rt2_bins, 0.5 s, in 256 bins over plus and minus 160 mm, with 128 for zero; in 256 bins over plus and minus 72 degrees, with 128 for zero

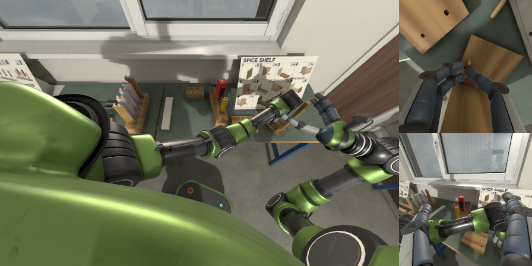R 472 -167 371, 62 78 -5, 79 -62 1, 126, tips 0 -75 145, 12 74 147, -12 74 147. L 656 -193 54, -1 -1 -100, 95 -30 -1, 3, tips 0 10 146, 12 -13 146, -12 -7 147. Base. Camera 93 24 709, 43 19 -88, 40 -92 0

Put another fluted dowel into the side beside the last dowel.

0 128 128 128 128 128 128 0 128 128 128 128 128 128 128 128 128 127 129 124 128 128 128 255 128 128 128 128 128 128 128 128 128 128 128 128
